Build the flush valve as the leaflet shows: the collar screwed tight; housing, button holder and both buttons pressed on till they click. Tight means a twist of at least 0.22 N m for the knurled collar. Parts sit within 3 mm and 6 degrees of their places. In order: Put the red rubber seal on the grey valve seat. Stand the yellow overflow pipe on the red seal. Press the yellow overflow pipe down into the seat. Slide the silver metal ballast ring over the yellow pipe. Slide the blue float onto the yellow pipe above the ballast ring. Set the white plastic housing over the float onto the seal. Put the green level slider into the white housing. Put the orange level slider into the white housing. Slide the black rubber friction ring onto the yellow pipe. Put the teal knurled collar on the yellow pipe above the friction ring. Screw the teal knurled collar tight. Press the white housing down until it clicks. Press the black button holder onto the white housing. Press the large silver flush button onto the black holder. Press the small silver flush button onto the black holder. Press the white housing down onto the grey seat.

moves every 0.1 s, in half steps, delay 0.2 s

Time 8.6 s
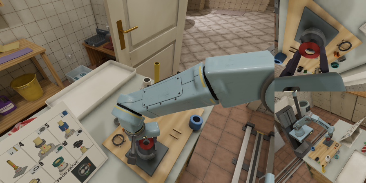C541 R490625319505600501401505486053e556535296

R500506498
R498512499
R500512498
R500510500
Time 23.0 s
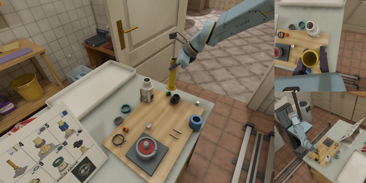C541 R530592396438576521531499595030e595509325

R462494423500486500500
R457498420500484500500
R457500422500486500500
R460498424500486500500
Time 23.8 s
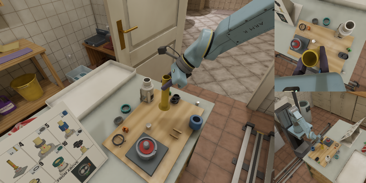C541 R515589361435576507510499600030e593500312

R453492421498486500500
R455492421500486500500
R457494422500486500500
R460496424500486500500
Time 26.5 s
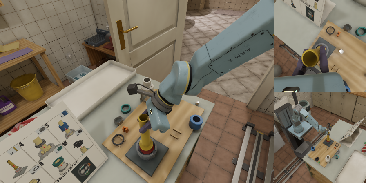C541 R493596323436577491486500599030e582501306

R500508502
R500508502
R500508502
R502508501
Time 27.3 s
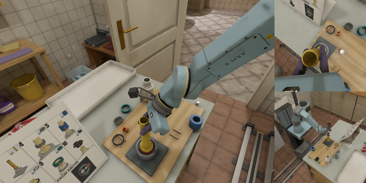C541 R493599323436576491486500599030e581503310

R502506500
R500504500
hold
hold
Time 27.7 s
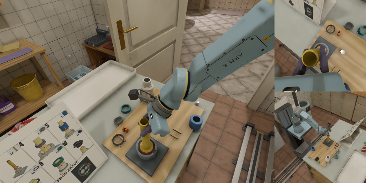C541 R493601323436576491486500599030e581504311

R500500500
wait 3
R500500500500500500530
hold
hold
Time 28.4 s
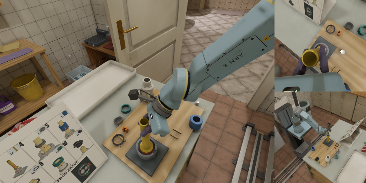C541 R493601323436577491486500599030e581504311

hold
hold
hold
hold
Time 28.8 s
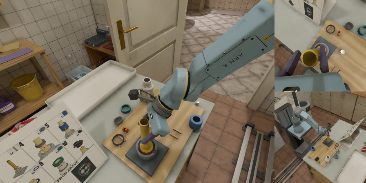C541 R493601323436577491486500599060e581504311

R500502502
hold
R501500506
R504492507
R512484505
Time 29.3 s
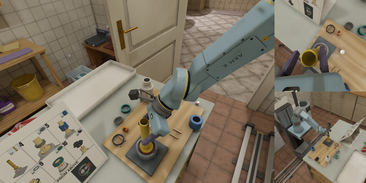C541 R493601323436577491486500599060e581504311

R521474503
R535460508
R537454515
R529460524501504498500
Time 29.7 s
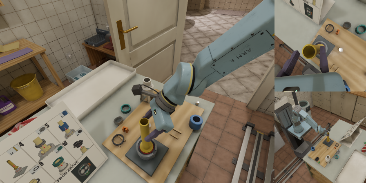C541 R497597324436577491486500599060e584502309

R517476527501506496500
R506488517
R501496506
hold
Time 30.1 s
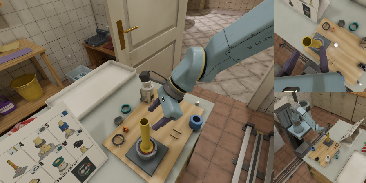C541 R503589329437578493488500599060e588497302

hold
R487510530499510496500
R474520560500518492500
R466526570499520490500
R468530568501520489500
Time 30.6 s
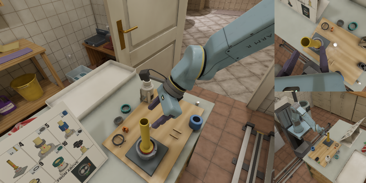C541 R502590332438578495491500600060e587497302

R460542576505522488500
R455556584509524487500
R452574580511524485500
R444570562511522487500
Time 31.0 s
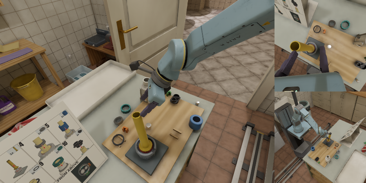C541 R495591344442581498504506600066e576503305

R449542536506520492500
R447548528500518494500
R441560529496516493500
R443556527496516493500
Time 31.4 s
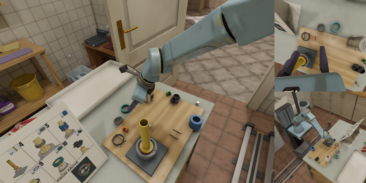C541 R486602357449586507518503598060e560515308

R443554527495516495500
R445558526495514495500
R460562521497510497500
R472564513498504500500
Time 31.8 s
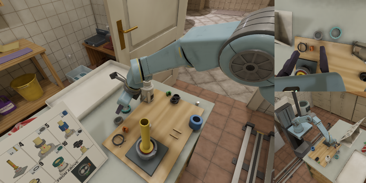C541 R472616364455589510532506595060e545531309

R482562511
R490556509
R495538503
R498526500
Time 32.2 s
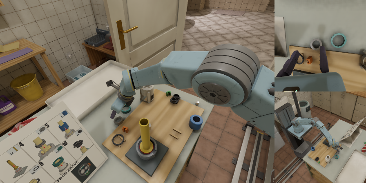C541 R465630367457590510536507593060e538545312

R500514500
R500504500
hold
hold
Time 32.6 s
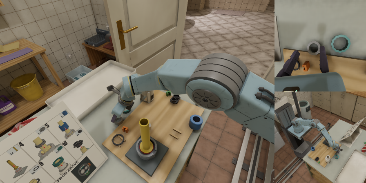C541 R464636368457589510536507593060e537549314

R500506500
R500510498
R500518498
R501524498
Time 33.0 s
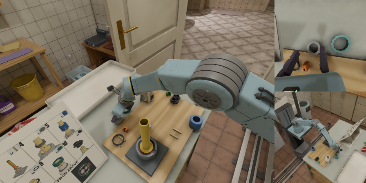C541 R464637368456589510536507593060e537550314

R501528498500500498500
R501528498
R501524496
R501522496498502500500
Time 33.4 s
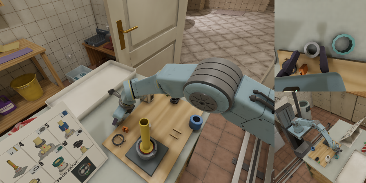C541 R464642367457590510536507593060e536552314

R499514494
R497506495500500500500
R497502497
hold
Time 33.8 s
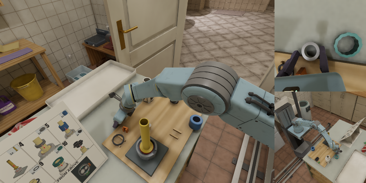C541 R464646366457590509537508593060e536555315

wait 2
R500500500500500500460
R500500500500500500460e506498507
R500500500500500500460
R500498500500500500460
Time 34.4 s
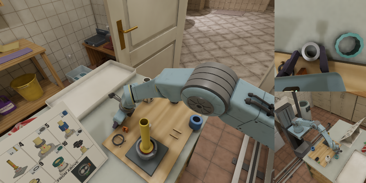C541 R464646366457590509537508593060e535555314

R500498498500500500490
R500500500500500500490
R500500500500500500490
hold
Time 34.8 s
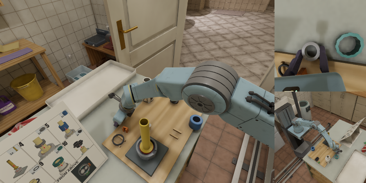C541 R464646366457590509537508593047e536555315

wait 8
R500484498
R500464498
R500444500
R502434501
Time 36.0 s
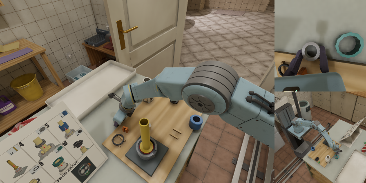C541 R464646366457590509537508593047e536554315

R508422500500498502500
R516418496500494502500
R525416492501486506500
R529418484504478509500
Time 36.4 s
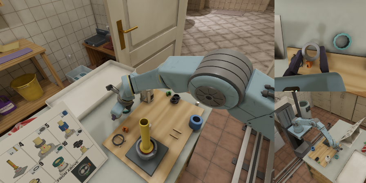C541 R464631366457590509536508593047e538545312

R536418479505474511500
R535420477504474509500
R535422475504474509500
R537424474505472511500
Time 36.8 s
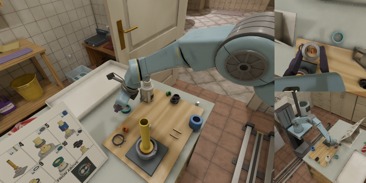C541 R471613363450587505522506597047e549529312

R537424474505472511500
R536428472505472511500
R534434463505472511500
R532446455502472510500
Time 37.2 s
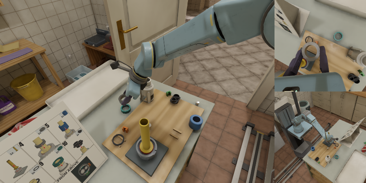C541 R479596357443582498501503600047e562516311

R527458446500468508500
R527468435500466506500e543474497
R526478425497464505500
R525488421497464505500
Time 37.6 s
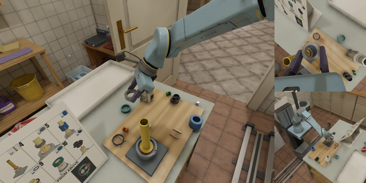C541 R486584347439578487479500598047e574507309

R520496423497466505500
R515500428497468503500
R510514450497478503500
R506526476498490500500
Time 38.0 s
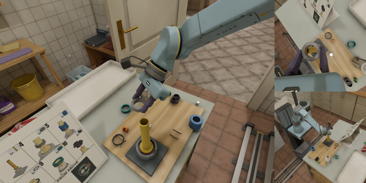C541 R491580331441575471454499589047e581502307

R504530493
R503528497
R502516500
hold
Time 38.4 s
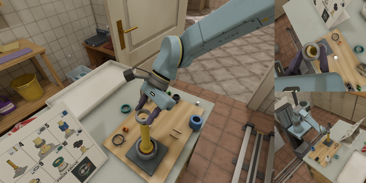C541 R493585324444575463445500584047e581503309

R500500500
hold
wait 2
R500502500500500502500
R500508500
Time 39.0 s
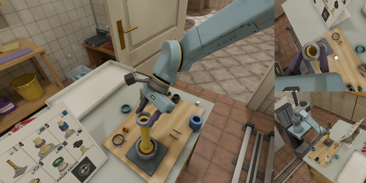C541 R493587324444575464445500584047e581503309

R500510500
R500510500
R500510500
R500510502
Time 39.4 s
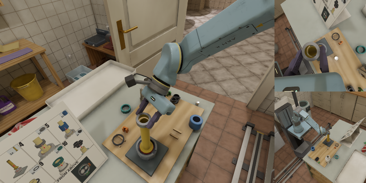C541 R493589324444574464445499584047e581504310

R500510502
R500510502
R500510500
R500510500
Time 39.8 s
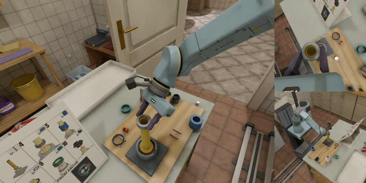C541 R493591324444574464445499584047e580505311

R502510500
R502508500
R502506500
R502504500
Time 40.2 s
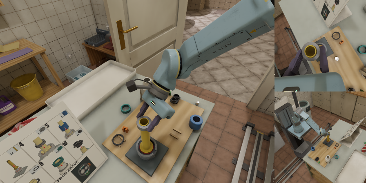C541 R493593324444574464445499584047e580506312

hold
hold
R500506502
R500512502
R500520500
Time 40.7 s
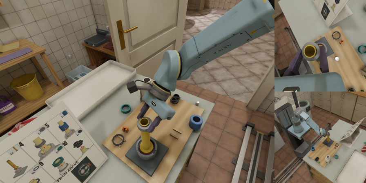C541 R493594324444574464445499584047e580506313

R500526498
R500528500
R500530500
R500532500
